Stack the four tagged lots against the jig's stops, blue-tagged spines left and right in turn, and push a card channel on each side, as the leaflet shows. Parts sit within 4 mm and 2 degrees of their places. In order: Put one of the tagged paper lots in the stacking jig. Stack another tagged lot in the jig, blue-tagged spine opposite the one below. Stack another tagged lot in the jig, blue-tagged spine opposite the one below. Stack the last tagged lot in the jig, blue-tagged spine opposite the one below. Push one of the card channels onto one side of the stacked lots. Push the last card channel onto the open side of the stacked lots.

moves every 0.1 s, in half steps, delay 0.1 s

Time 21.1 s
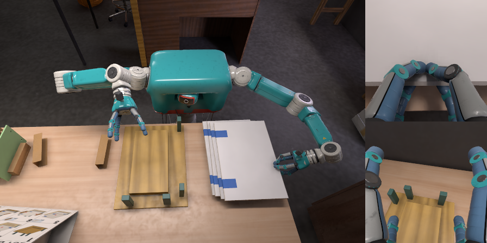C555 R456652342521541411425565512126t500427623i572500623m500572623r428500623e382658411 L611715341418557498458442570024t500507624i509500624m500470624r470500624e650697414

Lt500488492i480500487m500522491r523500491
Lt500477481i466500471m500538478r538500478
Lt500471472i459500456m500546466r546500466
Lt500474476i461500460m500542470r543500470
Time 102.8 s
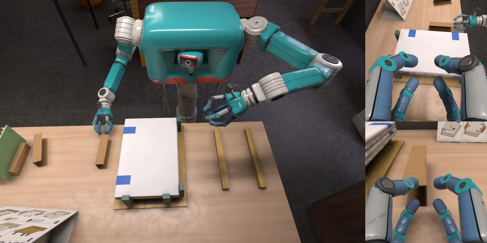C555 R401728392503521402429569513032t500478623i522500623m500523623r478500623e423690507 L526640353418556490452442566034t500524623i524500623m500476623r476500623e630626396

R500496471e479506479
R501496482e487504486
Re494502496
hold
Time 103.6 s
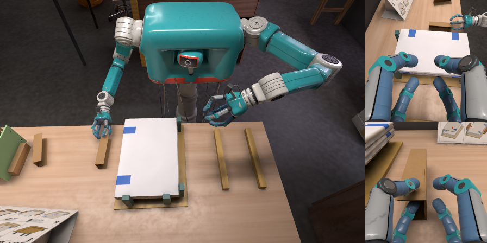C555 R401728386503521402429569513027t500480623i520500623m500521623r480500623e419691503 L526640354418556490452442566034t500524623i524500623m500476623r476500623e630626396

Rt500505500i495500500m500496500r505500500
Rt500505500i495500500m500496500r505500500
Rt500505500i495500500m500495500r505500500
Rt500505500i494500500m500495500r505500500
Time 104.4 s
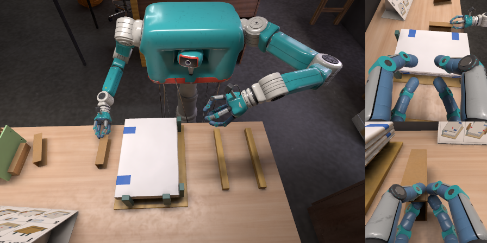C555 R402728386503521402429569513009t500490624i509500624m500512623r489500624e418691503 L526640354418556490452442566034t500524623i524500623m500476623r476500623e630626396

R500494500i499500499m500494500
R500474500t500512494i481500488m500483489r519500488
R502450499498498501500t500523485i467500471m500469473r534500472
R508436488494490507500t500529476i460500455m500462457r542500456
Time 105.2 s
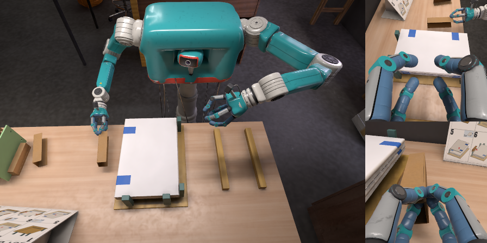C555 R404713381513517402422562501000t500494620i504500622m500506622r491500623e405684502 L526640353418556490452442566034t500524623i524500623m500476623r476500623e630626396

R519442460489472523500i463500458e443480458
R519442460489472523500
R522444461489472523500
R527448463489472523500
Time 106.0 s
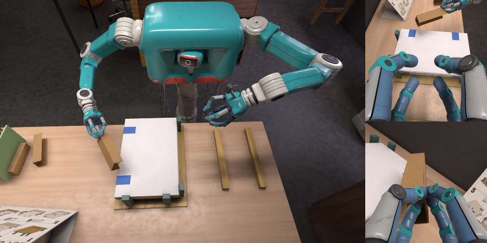C555 R416691364548512413415532458000t500494620i504500622m500506622r491500623e384677482 L526640353418556490452442566034t500524623i524500623m500476623r476500623e630626396

R570468479490472522500
R572470480490472522500
R574470479490472522500t499523481r540501457
R575470481490472520500e472464420
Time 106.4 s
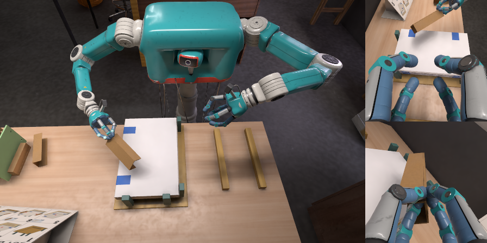C555 R431684359563515424422513438000t500494620i504500622m500506622r491500623e377672468 L526640353418556490452442566034t500524623i524500623m500476623r476500623e630626396

R575468481490472520500e477460416
R573468482489472523500t499523481r540501457e485462415
R573468482489472523500t499523481r540501457
R575470481490472522500t499523481r540501457
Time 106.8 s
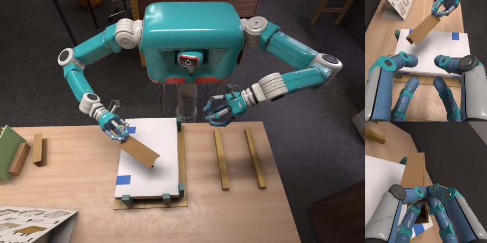C555 R448678354575521437436496423000t500494620i504500622m500506622r491500623e372664450 L526640353418556490452442566034t500524623i524500623m500476623r476500623e630626396

R575470481490472522500t499523481r540502457
R573470482489472523500t499523481r540502456
R573468482489472523500t499523481r541502456
R574468479490472522500t499522481r541502456
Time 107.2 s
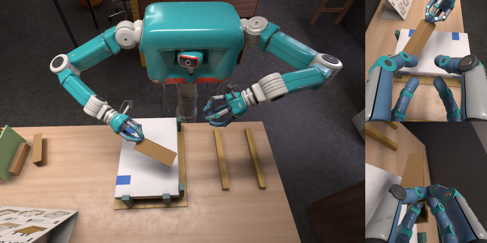C555 R464673350583530452456481412000t500494620i504500622m500506622r491500623e374658431 L526640353418556490452442566034t500524623i524500623m500476623r476500623e630626396

R577468480490472522500t499522481r541502456 L502498499t500505500i505500500m500495500r495500500
R575468481489472523500t499522481r541502456 L506506484505504496500t500506500i506500500m500494500r494500500
R575468481489472523500t499522482r541502456 L511516466509510491500t500504500i504500500m500496500r496500500
R575468481490472522500t499522482r541502456 L518526448513514485500t500510500i511500500m500490500r490500500
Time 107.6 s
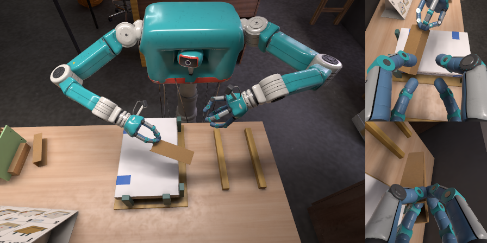C555 R481667346585541467480468407000t500494620i504500622m500506622r491500623e383656411 L527641352418557491452441565040t500527623i526500623m500473623r473500623e629626395

R574468479490472522500t499522482r541502456 L523534435516516482500t500504500i505500500m500495500r496500500
R572468480490474520500t499522482r541502456 L523538430517518479500t500511500i512500500m500488500r488500500
R569470483490474520500t499522482r541502455 L521540431519518478500t500502500i503500500m500497500r497500500
R558474487490478518500t500520484i466500467m500468469r537503464 L511542442516516482500t500510500i510500500m500490500r489500500
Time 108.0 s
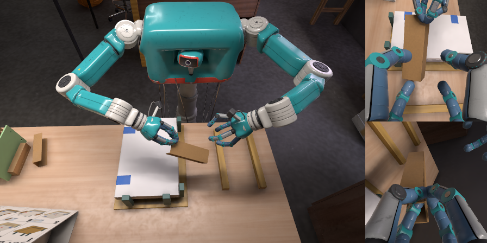C555 R497662341583553482505460409000t500495620i504500622m500506622r491500623e397651394 L532649339426567508452440564055t500535623i534500623m500466623r466500623e618628388

R544480491493484514500t500517488i470500474m500472476r534503471 L498548457513512485500t500515500i516500500m500484500r484500500
R525488497497492508500r534503471 L483546482507506490500t500522500i522500500m500478500r478500500
Rr534503471 L473536504
Ri470500473r534503471 L480522509t500509500
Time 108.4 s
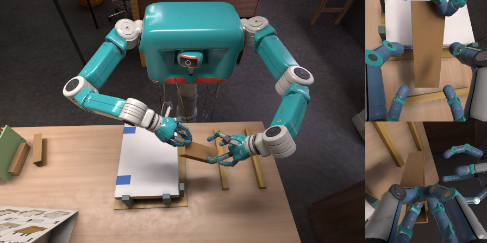C555 R507658339579560489521457412000t500494620i505500622m500506622r491500623e408645385 L532659330435573522452438562086t500550623i549500624m500451624r451500624e600629382

Rr533503471 L492506506500500500500m500496499
Rr533503471
Rt500517487r533503471
R501496502r533503472 L501496502
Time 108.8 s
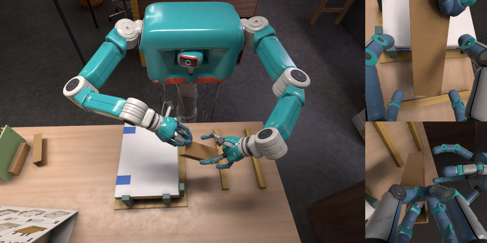C555 R507658339579560489521457412000t500494620i505500622m500506622r491500623e408645385 L529662331435573522452438562105t500559623i559500623m500441623r441500624e599631382

Rr533503472
Rr533503472 L500500504496498500500
Rr533503472 L497504508492492502500
Rr533503472 L494508516487488506500
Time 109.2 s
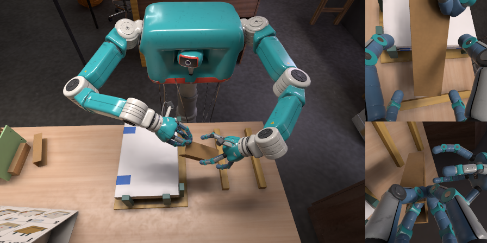C555 R507658339579560489521457412000t500494620i505500622m500506622r491500623e409645385 L529662331435573521452439563105t500559623i559500623m500441623r441500623e600631382

Rr533503472 L492510521484486508500
Rt500518487r533503472 L488514521484486508500
Rr533503472 L481520515489490505500
Rr533503472 L476524509495494503500
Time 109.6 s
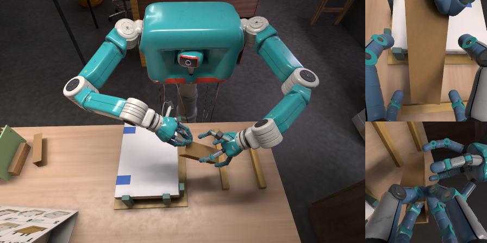C555 R507658339579560489521457412000t500494620i505500622m500506622r491500623e409645385 L527665334431572506448444564105t500559623i559500623m500441623r441500623e610634385

Rr533503472 L471526504
Rr533503472 L476522505
Rr533503472
Rr533503472
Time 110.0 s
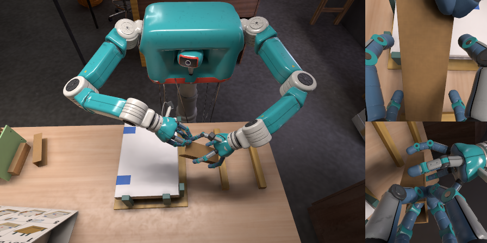C555 R507658339579560489521457412000t500494620i505500622m500506622r491500623e409645385 L522671334430571503447445564105t500559623i559500623m500441623r441500623e609637385

Rt500518486r533503472 Lt500496500i497500500m500504500r502500500
Rr533503473 Lt500487500i488500500m500512500r511500500
Rr533503473 Li488500500m500512500
Rr533503473 Li488500500m500512500r511500500
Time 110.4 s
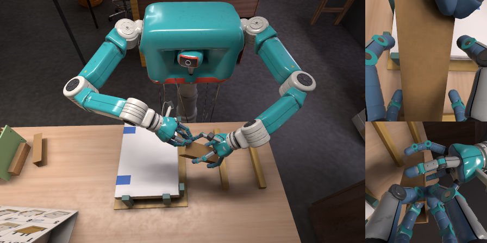C555 R507658339579560489521457412000t500494620i505500622m500506622r491500623e409645385 L521672334430571503447445564098t500555623i556500623m500444623r443500623e609637385

Rr533503473 Lt500496500i488500500m500512500r511500500
Rr533503473 Lt500497500i488500500m500512500r511500500
Rr533503473 Lt500496500i498500500m500502500r503500500
Rr533503473 Lt500504500i497500500m500503500r503500500
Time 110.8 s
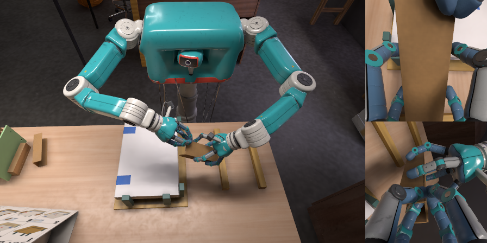C555 R507658339579560489521457412000t500494620i505500622m500506622r491500623e409645385 L521672334430571503447445564077t500547623i544500623m500456623r454500624e609637385

Rr533503473 Lt500501500i492500499m500508499r509500499
Rr533503473 Lt500496500i485500498m500515498r515500498
Rr532503473
Rr532503473
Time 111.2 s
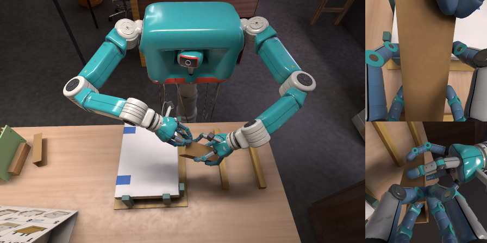C555 R507658339579560489521457412000t500494620i505500622m500506622r491500623e409645385 L521672334430571503447445564077t500548623i543500623m500457623r454500623e609637385

Rr532503473 Lr515500498
Rr532503474
Rr532503474
Rr532503474
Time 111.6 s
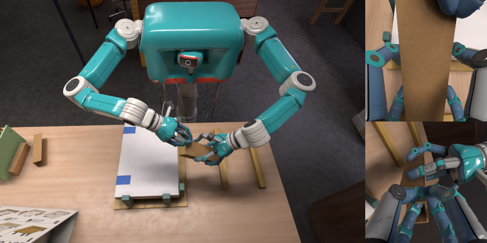C555 R507658339579560489521457412000t500494620i505500622m500506622r491500623e409645385 L521672334430571503447445564075t500546624i542500623m500458623r455500623e609637385

Rr532503474
Rt500515489i475500480m500477482r527502481
Rt500506496i489500493m500490494r511501494
Rt500499500i501500500m500501500r499500500
Rt500498500i502500500m500502500r498500500
Rt500497500i503500500m500503500r497500500
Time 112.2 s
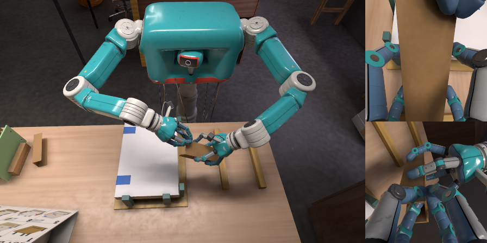C555 R507658339579560489521457412001t500493621i506500623m500507622r490500624e408645385 L521672334430571503447445564075t500546624i542500623m500458623r455500623e609637385

Rt500497499i503500499m500503499r497500499
Rt500489501i511500500m500509500r491500499
Rt500486502i511500500m500509501r490500499
Rm500508501r493500500
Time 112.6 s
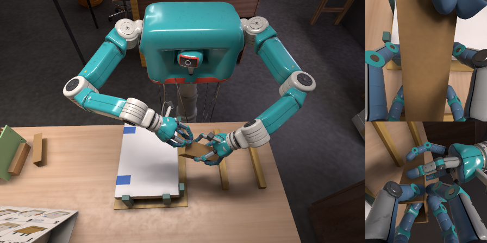C555 R507658339579560489521457412010t500488620i510500622m500511622r486500623e409645385 L521672334430571503447445564075t500547624i542500623m500458623r455500623e609637385

Rt500497502m500505501r497500501
Rt500502501
Rr501500500
R497496503
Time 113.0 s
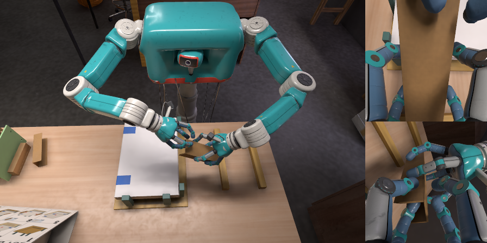C555 R507658339579560489521457412027t500479623i519500623m500519623r479500623e409645385 L521671334430571503447445564075t500547624i542500623m500458623r455500623e609637385

R485486505
R468474506
R458466508
R458466508 L502498504
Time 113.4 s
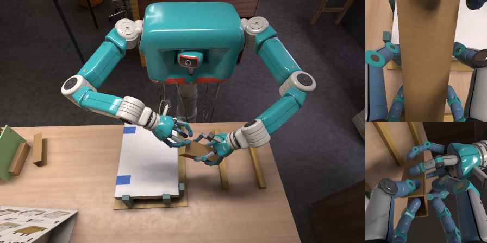C555 R504655339579560489520457412026t500480623i519500623m500519623r480500623e406644386 L521672334430571503447445564075t500547624i542500623m500458623r455500623e609637385

R457474498503506497500 L515510504
R454484486505512491500 L530524508503498501500
R443484476509520487500 L525526515513490505500m499513498
R428484467512526483500 L509522520521484508500
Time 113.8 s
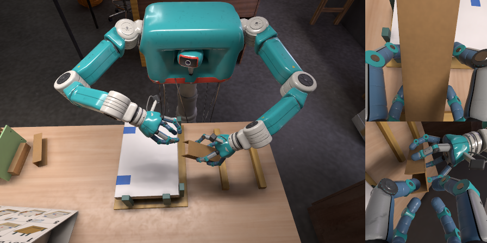C555 R494650338580558487515458410026t500480623i519500623m500519623r480500623e400643390 L525674335430571503447444564075t500547624i542500623m500458623r455500623e612639386

R420482464511530482500 L497518523527480510500i488499498m499513498r515499498
R415482464513530481500 L494518525527478510500i488499498m499513498r515499498
R412484468514530483500 L496518526527478510500i488499498m499513498r515499498
R410488473514530483500 L496518526527480512500i488499498m499513498r515499498
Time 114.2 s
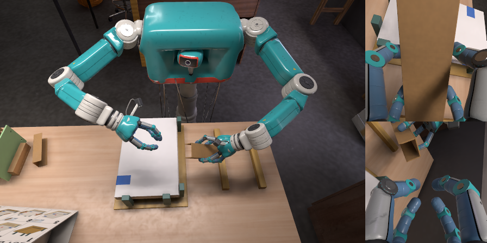C555 R477647330583549474491466406026t500480623i519500623m500519623r480500623e391644397 L525679339424565505443431544075t500547624i542500623m500458623r455500623e616644389

R407492479514530483500 L496518526527480512500i488499498m498513498r515499498
R401498482514532483500 L494518525527478510500i488499498m498513498r515499498
R397502488514532483500e458496557 L495518527528478509500i488499498m498513498r515499498
R395506496514530483500 L496516526527480512500i488499498m498513498r515499498
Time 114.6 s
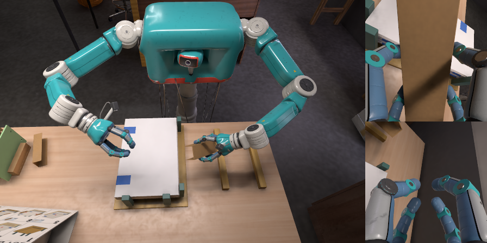C555 R457646324581542460465479408026t500480623i519500623m500519623r480500623e382645407 L524684344418558505444419520075t500547624i542500623m500458623r455500623e619650393

R392508499515528484500 L496516524527480512500i488499498m498513498r515499498e516516515
R393510501515528484500 L494516525527478510500i488499498m498513498r515499498e516514515
R393512503515530484500 L496516524527478510500i488499498m498513498r515499498e516518517
R394514509515530484500 L496518526527480512500i488499498m498513498r515499498
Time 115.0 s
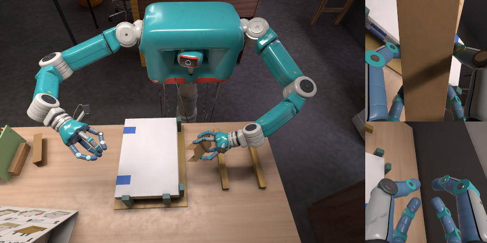C555 R433648323576538447444495417026t500480623i519500623m500519623r480500623e375644419 L523688349413550502450414494075t500547624i542500623m500458623r455500623e623654396

R396514517512528483500 L496516526527480512500i488499498m498513498r515499498
R396516524512528483500 L495516527527478510500i488499498m498513498r515499498
R398520532513528485500 L494518525527478510500i488499498m498513498r515499498
R400520537513528485500 L494518525527480510500i488499498m498513498r515499498
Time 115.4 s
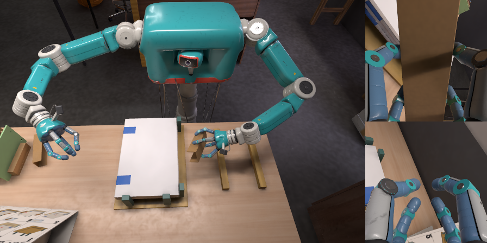C555 R410652326567535435428510432026t500480623i519500623m500519623r480500623e369643432 L522693354409542498460414469075t500547624i541500623m500458623r455500623e626658400

R403522543513526485500 L491524524529480511500i488499498m498513498r515499498
R404522544513526485500 L488532521527478512500i488499498m498513498r515499498
R405522546511526486500 L478546515524480509500i488499498m498513498r515499498
R405522548511526486500e494492553 L469556510521484508500i488499498m498513498r515499498
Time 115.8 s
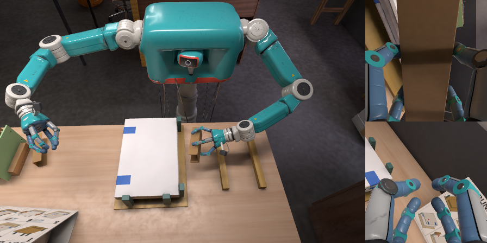C555 R388658334557535425418525449026t500480623i519500623m500519623r480500623e366642446 L519699359407536491474420446075t500547624i541500623m500458623r455500623e627664404

R406522550513526485500 L467560504519486507500m497513498r515499498
R408520553511526486500 L468558502516488506500i489499498m497513498r515499498
R414520562510526484500 L470552501513488505500i489499498m497513497r515499498
R419520568510526484500 L474546501512490503500i489499498m497513497r515499498
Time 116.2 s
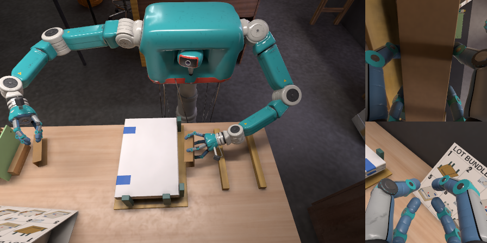C555 R367663345545536418413537469026t500480623i519500623m500519623r480500623e365641457 L513712359406532486485428433075t500547624i541500623m500458623r455500623e620675406

R424516575509526487500 L483526501507494501500i489499498m497513498r514499498
R426514578508526488500 Li489499498m497513498r514499498
R429514581507526486500 L501498502i489499498m497513498r514499498
R433514584509526485500t500497500i503500500m500503500r497500500e512496560 Lm497513498
